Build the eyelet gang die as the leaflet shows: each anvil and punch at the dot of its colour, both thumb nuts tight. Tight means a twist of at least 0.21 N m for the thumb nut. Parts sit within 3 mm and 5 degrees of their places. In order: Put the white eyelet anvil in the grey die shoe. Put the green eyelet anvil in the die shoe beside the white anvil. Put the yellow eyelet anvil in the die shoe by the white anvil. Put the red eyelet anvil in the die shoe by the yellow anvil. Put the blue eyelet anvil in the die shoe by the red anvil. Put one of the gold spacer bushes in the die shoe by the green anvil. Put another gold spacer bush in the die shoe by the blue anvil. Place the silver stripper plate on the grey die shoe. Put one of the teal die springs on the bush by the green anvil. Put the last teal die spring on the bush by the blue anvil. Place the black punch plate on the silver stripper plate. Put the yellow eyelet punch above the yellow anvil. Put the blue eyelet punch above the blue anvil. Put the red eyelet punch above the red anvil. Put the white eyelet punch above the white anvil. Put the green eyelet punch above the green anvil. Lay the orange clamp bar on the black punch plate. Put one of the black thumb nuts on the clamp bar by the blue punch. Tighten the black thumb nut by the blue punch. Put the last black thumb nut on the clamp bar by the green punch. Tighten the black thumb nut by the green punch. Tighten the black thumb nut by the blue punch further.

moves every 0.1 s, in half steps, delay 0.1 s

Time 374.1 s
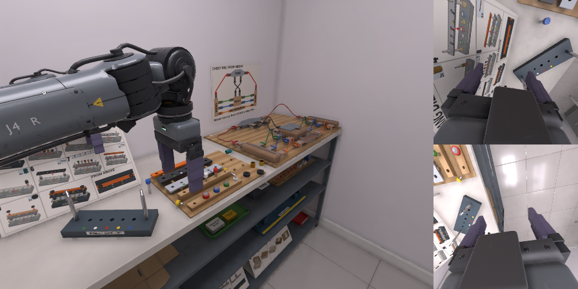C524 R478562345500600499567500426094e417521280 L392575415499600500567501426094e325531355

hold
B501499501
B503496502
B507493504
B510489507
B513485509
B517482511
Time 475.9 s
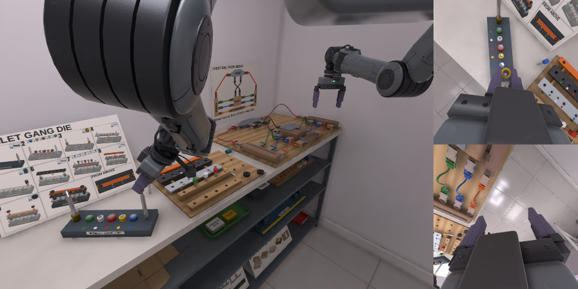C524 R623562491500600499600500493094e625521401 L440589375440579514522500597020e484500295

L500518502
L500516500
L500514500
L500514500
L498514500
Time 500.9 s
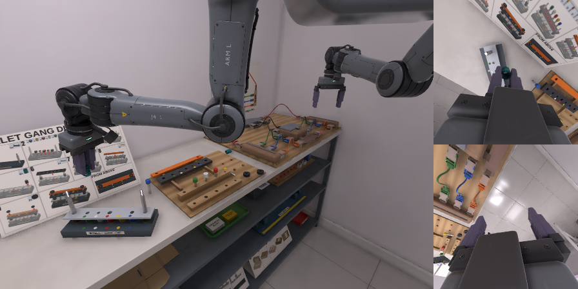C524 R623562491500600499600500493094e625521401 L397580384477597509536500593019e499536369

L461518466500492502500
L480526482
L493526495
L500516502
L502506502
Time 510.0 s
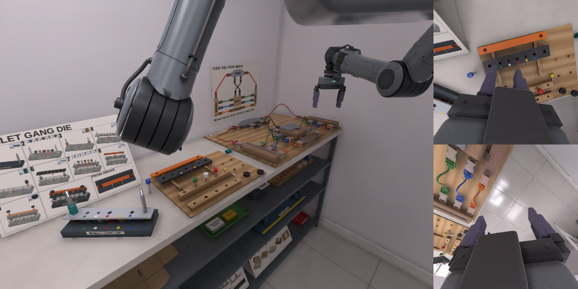C524 R623562491500600499600500493094e625521401 L456586435489591541596500527038e474524328

L545516556506532497500
L544516556506530497500
L541516554506530497500
L541516554504530498500
L541516554504530500500
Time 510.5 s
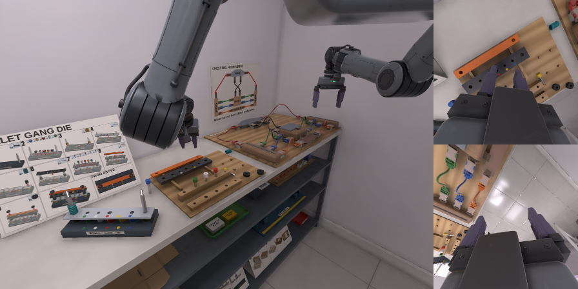C524 R623562491500600499600500493094e625521401 L469590450503589546600498498038e470526340

L542516556506532499500
L541518552506532497500
L543516552504530498500
L543516552504530498500
L543516554506530497500
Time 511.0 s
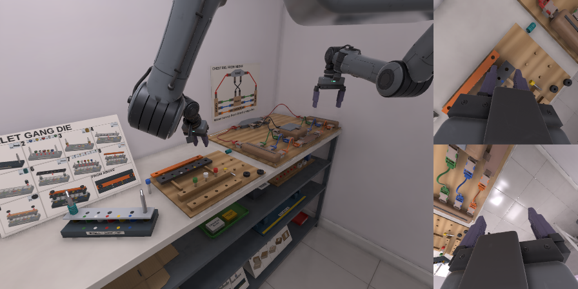C524 R623562491500600499600500493094e625521401 L480595465518587547595498469038e467528356

L543516554506530499500
L543518552504530500500
L543518550504530498500
L543518550504532498500
L545516552504530498500
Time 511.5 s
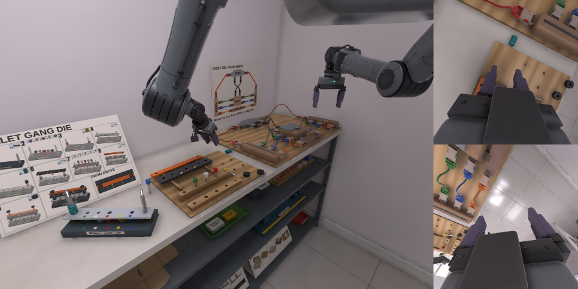C524 R623562491500600499600500493094e625521401 L492600480532584543582498443038e468527376

L545522554504528500500
L545532550504526500500
L538540541504518500500
L529546527502508500500
L520542516
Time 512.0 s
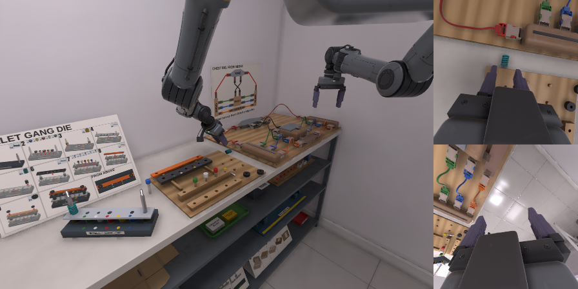C524 R623562491500600499600500493094e625521401 L504608494543582537565500424038e475523399

L513530511
L507518507
L502508502
hold
hold
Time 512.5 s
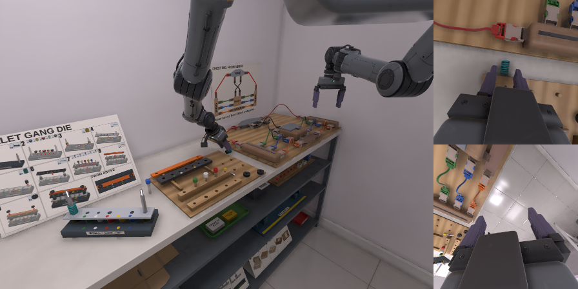C524 R623562491500600499600500493094e625521401 L508615497544582537564500424038e481520407

L500502502
L503510506
L509518509
L511522511
L507518513
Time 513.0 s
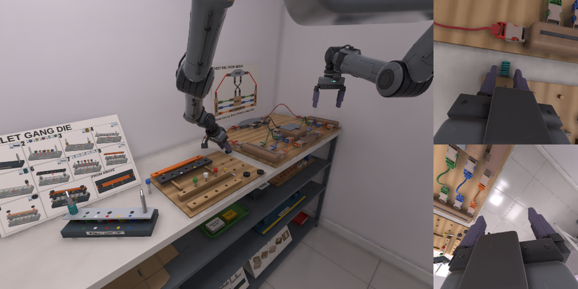C524 R623562491500600499600500493094e625521401 L508617498544582537564500424038e483518410

L496512516502498502500e531468547
L501512508500500502500
L516514495e515492513
L512508499498502498500
hold
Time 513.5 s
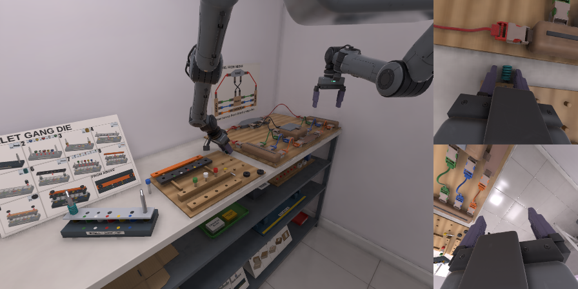C524 R623562491500600499600500493094e625521401 L510621500543582537564501424038e489512420

hold
hold
hold
L498502500500500500462
hold
